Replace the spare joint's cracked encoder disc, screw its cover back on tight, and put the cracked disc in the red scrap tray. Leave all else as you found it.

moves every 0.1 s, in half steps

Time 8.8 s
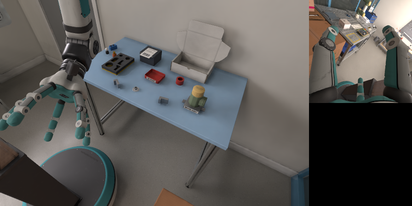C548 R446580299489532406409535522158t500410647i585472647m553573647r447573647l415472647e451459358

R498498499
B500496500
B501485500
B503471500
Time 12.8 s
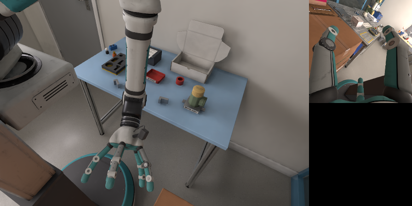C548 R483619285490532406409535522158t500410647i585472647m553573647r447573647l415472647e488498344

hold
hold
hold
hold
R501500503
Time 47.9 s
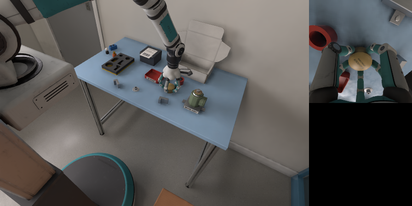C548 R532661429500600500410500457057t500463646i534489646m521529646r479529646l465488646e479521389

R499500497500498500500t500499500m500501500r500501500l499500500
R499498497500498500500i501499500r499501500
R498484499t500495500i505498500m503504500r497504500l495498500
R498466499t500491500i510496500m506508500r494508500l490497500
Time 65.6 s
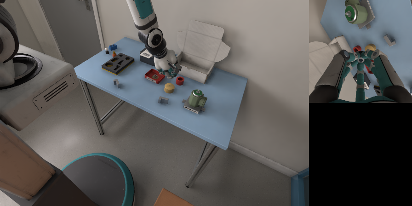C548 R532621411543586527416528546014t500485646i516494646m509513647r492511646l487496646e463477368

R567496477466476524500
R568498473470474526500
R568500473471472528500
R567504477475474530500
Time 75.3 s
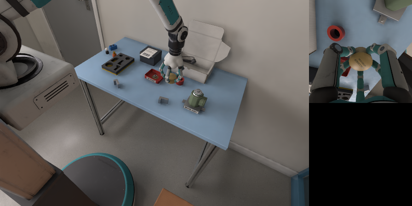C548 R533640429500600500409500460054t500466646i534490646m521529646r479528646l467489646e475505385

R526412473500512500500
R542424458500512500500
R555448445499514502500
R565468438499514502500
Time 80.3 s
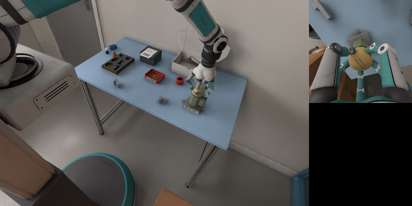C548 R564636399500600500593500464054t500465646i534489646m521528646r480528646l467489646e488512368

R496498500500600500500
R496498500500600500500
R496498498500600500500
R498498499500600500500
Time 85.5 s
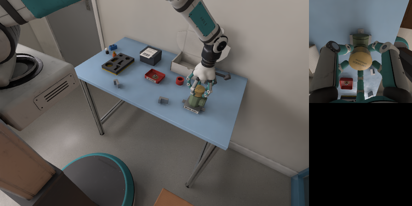C548 R564636399500600500401500484068t500458646i540487647m525534646r475534647l460487647e488512368

R498498499500482500500
hold
hold
Ri498500500l501501500
R496496498500504500500t500504500i495501500m498497500r502497500l504502500
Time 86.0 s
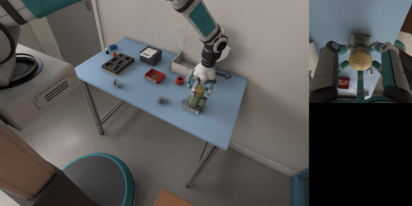C548 R564636399500600500402500481068t500459646i539487647m525534646r475534647l460487647e489513368

R496496498500508500500i494501500r503496500l505502500
R498496499500514500500t500505500i494502500m498497500r503496500l505501500
R498498499500536500500t500504500i494502499m498497500r503496500l505501500
R496498498500558500500t500505500i497501499m498497500r503496500l505501500
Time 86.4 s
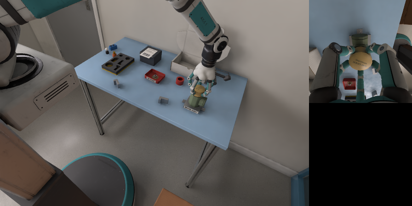C548 R564636399500600500400500502058t500464647i534488647m522530646r479530647l465489647e489513368

R496498498500578500500t500499500i500501500m498497501r499500500l500500499
R496498498500592500500t500499500m498497501r499500500
R496498498500598500500t500504499i495502498m498497499r503495498l506502498
R497498501500598500500t500510497i487504496m494492496r508489496l514504496
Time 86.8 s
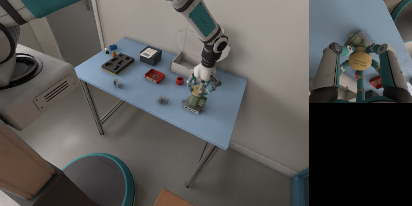C548 R564636399500600500425499566056t500464647i533489647m521528647r479530647l465489646e489512367

R497498501498598499500t500515495i482506493m490486493r512483493l520506493
R498498499498600499500i481506492m489486492r512483492l520506492
R498496499500600500500r511483492
R498496499500598500500i482507492
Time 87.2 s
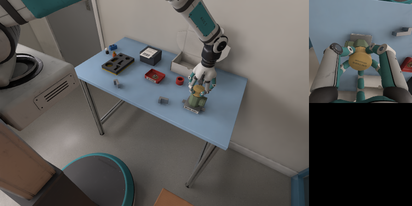C548 R564636399500600500491500600054t500465647i532489646m521527646r480529646l466490646e488513368

R498496499500598500500
R496496498500600500500
R496496498500600500500
R498496499500600500500
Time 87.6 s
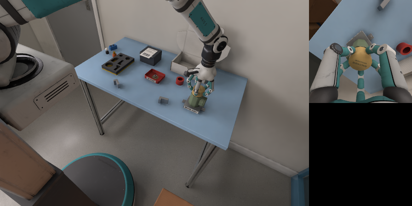C548 R564636399500600500562500578054t500465647i533490646m521527646r480529646l466490646e488513368

R496496498500598500500
R496496498500598500500
R496496498500600500500m488487493r510482492
R496496498500600500500
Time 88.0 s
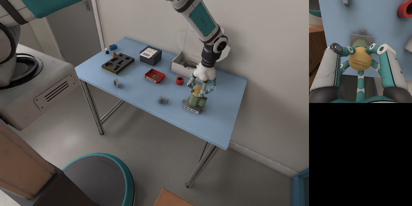C548 R564636399500600500599500513054t500466647i533490646m521528646r480529646l466490646e488513368

R496496498500598500500
R496496498500598500500
R496496498500600500500
R496496498501600498500
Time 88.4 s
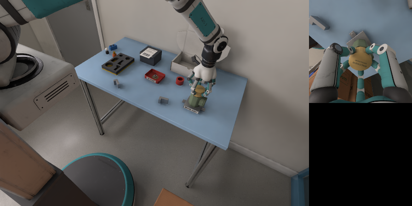C548 R564637399500600500581500441054t500465647i533490646m521528646r480529646l466490646e489513368

R496496498501600498500
R496496498500598500500
R496496498500598500500
R496496498500600500500
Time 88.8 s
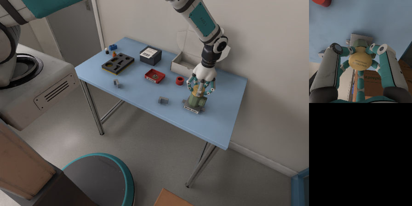C548 R565637399500600500518500402054t500465647i533490646m521528646r480529646l466489646e489513368

R496496498500600500500
R496496498500598500500
R496496498500598500500
R496496500500598500500
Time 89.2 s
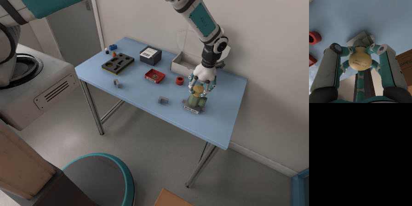C548 R565637399500600500445500416054t500465647i533490646m521528646r480529646l466489646e489513368

R496496500500586500500
R496496500500566500500t500514495m489487494r509482492l520507492
R496496500498538499500
hold
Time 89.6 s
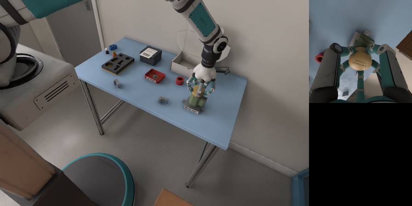C548 R564637399500600500416500446054t500465647i533490646m521528646r480529646l466489646e489513368

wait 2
R496496500500500500500t500507498i491503497m494494498r505491497l510504497
Rt500501500i499500500m500499500r500499500l501500500
Rt500499500i501500500m500501500r499500500l499500500
R496498500500498500500r499500500
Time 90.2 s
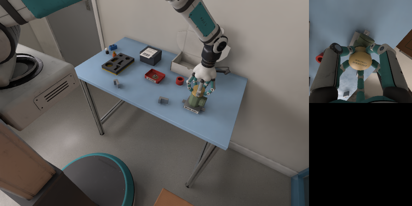C548 R564636399500600500416500446057t500464647i534489647m522529647r479530647l465489647e489513368

R496498498500494500500t500500499i500500499m500501499r499500499
R496498498500484500500t500499500i500500499r499501500l499500500
R498498499500460500500t500495500i504499500m503504500r497504500l495499500
R498496499500434500500t500494499i506498500m503504500l494498499
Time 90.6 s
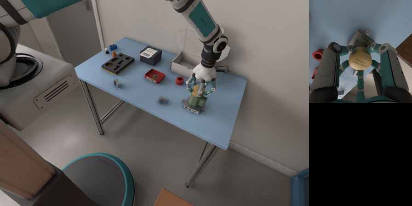C548 R564637399500600500425500433061t500461647i536489646m523530646r478531647l463488647e489513368

R498496499500414500500t500496499i505498500l496498500
R498496499500404500500t500499500i502499500m501502500l499499500
R496498498500400500500
R496498498502400501500
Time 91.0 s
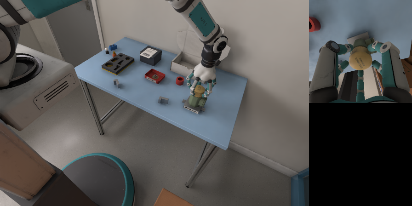C548 R564636399500600499487499401068t500458647i540487646m525534646r476534647l459487646e488513368

R498498499502400501500
R498498499500398500500
R498498499500398500500
R497496501500400500500
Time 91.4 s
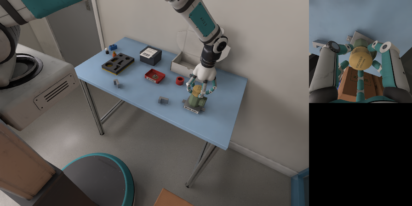C548 R564637399500600500560500420068t500458647i540487646m525534646r476534647l460487646e489513368

R498496499501400498500
R498496499500400500500
R496498498500400500500
R496498498500398500500
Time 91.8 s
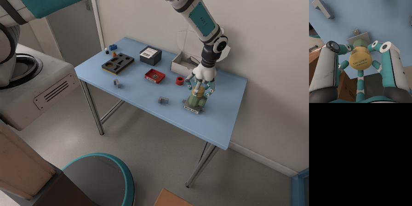C548 R564637399500600500599500485068t500458647i540487646m525534646r476534647l460487646e488513368

R498498499500398500500
R498498499500400500500
R498498499500400500500
R498496499500400500500
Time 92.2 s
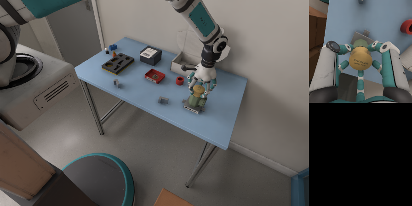C548 R564637399500600500581500559068t500458647i540487646m525534646r476534647l460487646e489513368

R496498498500400500500
R496498498500398500500
R498496499500398500500
R497496501500400500500
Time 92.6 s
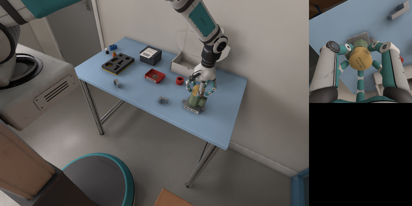C548 R564636399500600500516500599068t500458647i540487646m525534646r476534647l460487646e489513368

R497498501500400500500
R498498499500400500500
R496498498500400500500
R496498498500398500500
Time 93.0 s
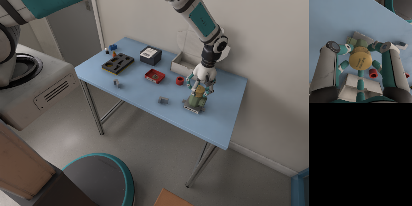C548 R564637399500600500442500582068t500458647i540487646m525534646r476534647l460487646e489513368

R498496499501398498500
R498496499501400498500
R498498499500400500500
R496498498500410500500
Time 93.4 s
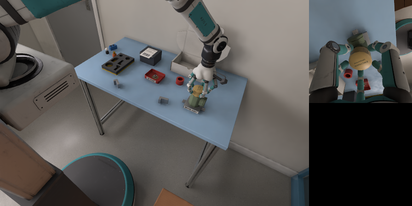C548 R564636399500600500402500518068t500458647i540487646m525534646r476534647l460487646e489513368

R496498498500426500500
R498496499500454500500
R498498499500482500500
hold
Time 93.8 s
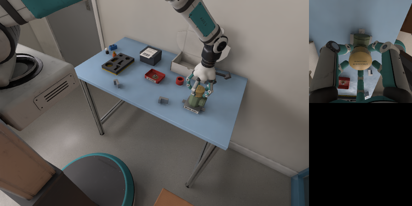C548 R564636399500600500402500480068t500458647i540487646m525534646r476534647l460487646e489513368

hold
Rt500501500r500499500
R498496499500504500500t500504500i496501500m498497500r502496500l504501500
R497496501500508500500t500505500m497497500r503495500
R496498500501516498500t500505500i495501500m497497500l504501500
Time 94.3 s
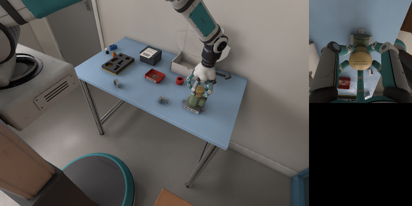C548 R564636399500600500401500483062t500461647i538488646m523532646r477531647l462488646e489513368

R496498498501536498500t500505500i496501500m497497500r503496500l504502500
R498498499500556500500t500501500i496501500m498497500r503496500l504502500
R496498498500578500500i500501500m498496500r501499500l504502500
R496498498500592500500t500502499i499501499m500499500r501498499l501500500
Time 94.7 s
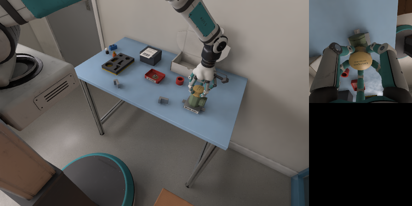C548 R564636399500600500403500525057t500463647i535488647m521529647r479529647l465489647e488512368

R498498499500598500500t500508497i492503497m496494497r505492496l507502497
R498498499500600500500t500513496i484505495m491489495r509486494l514504495
R496498498500598500500t500515495i481506493m489486493r512483492l518505493
R496498498500598500500
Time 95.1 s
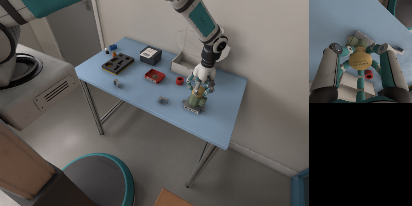C548 R564637399500600500446500584054t500465646i533489646m520528646r480528646l466489646e489513368

R496498498500600500500
R496498498500600500500
R496498498500598500500i483504493
R496498498500598500500
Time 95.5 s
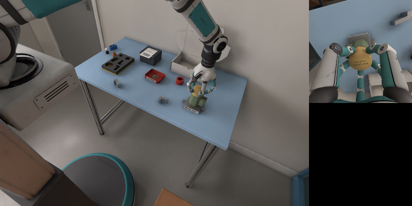C548 R564637399500600500519500598054t500465646i533489646m520528646r480528646l467490646e489513368

R496498498500600500500
R496498498500600500500
R496496498500600500500
R496496498500598500500
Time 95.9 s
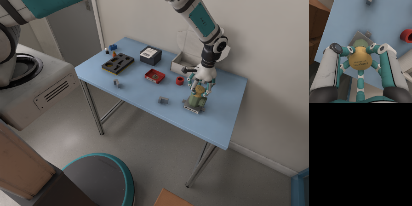C548 R564637399500600500582500557054t500465646i533489646m520528646r480528646l467490646e489513368

R496498498500598500500
R496498498500600500500
R496496498500600500500
R496496498500598500500
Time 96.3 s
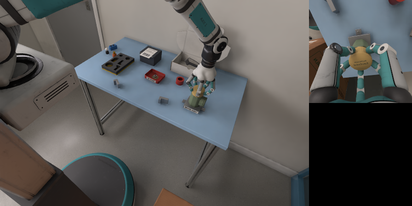C548 R564637399500600500599500485054t500465646i534489646m521528646r480528646l467490646e489513368

R496498498501598498500
R496496498501600498500
R496496498500600500500
R496498498500598500500i482503493m488487493r510483492l517503493
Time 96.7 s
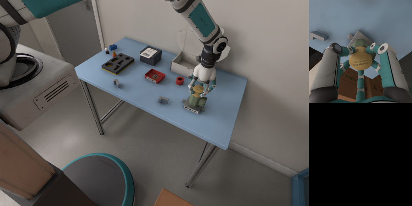C548 R564637399500600500561500421054t500465646i534489646m521528646r481528646l467490646e489513368

R496496498500598500500
R496496500500600500500
R497498501500600500500
R498496499500598500500
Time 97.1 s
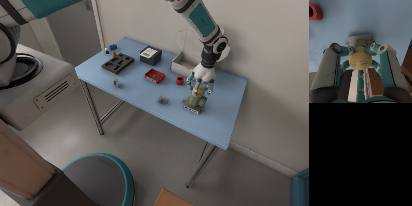C548 R564637399500600500489500401054t500465646i534489646m520528646r480528646l467489646e489513368

R496496498500598500500
R498498499500598500500
R498496499500586500500
R496496498500566500500
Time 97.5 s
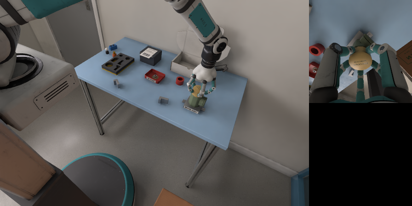C548 R564637399500600500427500432054t500465647i534489646m520528646r480528646l467489646e489513368

R498496499500538500500
hold
hold
hold
hold
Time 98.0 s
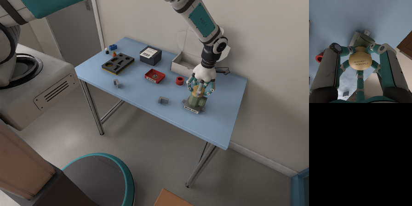C548 R564637399500600500416500445054t500465647i534489646m520528646r480528646l467489646e489513368

hold
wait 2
R498496499500502500500t500507498i491501497m495493497r506492497l509503497
Rt500499500i499500500m500499500r500499500l501500500
Ri501500500m500501500r499500500l500499500
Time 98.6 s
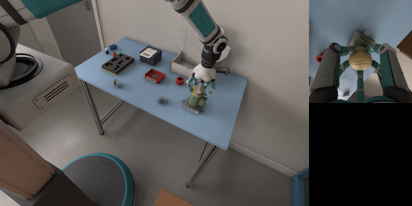C548 R564637399500600500416500446056t500463647i535489646m521529646r479529647l466489647e489513368

R498496499500498500500m500501500r499500500l500499500
R498496499500494500500t500500499i501500500r500500499l500500499
R498496499500486500500t500499500m500501500r500501500l499500500
R496498498500462500500t500495500i504498500m503503500r497504500l496499500
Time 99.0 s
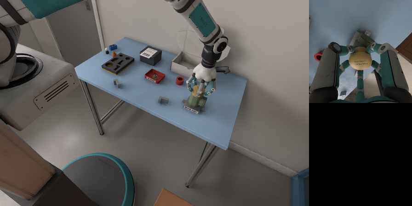C548 R564637399500600500421500438059t500462647i536489646m521531646r478530647l464488646e489513368

R496498498500434500500i504498500m504504500r497505500l495498500
R498498499500416500500i503499500l496499500
R498498499500408500500m502501500r499502500
R496498500500406500500i501500500
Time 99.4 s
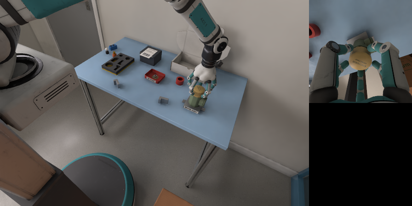C548 R564637399500600500475500403069t500458647i539487647m525534646r475534647l460487646e489513368

R496496500500406500500
R498496499501404498500
R498498499501404498500
R496498498500406500500
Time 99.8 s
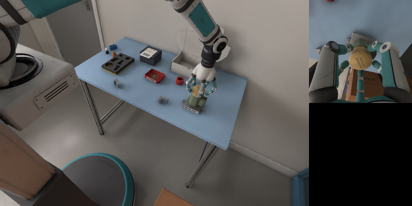C548 R564637399500600500546500411069t500458647i540487647m525534646r475534647l460487646e489513368

R496498498500406500500
R498498499500404500500
R498498499500406500500
R498498499500418500500
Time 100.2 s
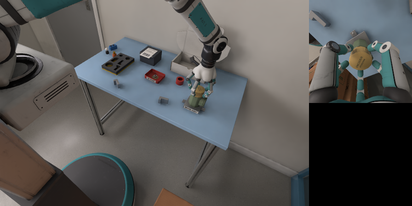C548 R564637399500600500593500464069t500458647i540487647m525534646r475534647l460487646e489513368

R498496499500434500500
R498496499500462500500
hold
hold
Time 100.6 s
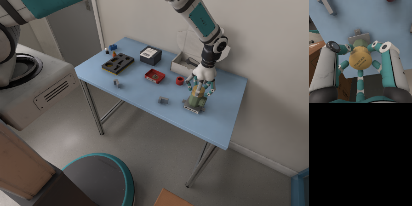C548 R564637399500600500599500487069t500458647i540487647m525534646r475534647l460487646e489513368

hold
hold
R496498498
R496500498
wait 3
Rt500504500i497501500m498498500r502497500l503501500
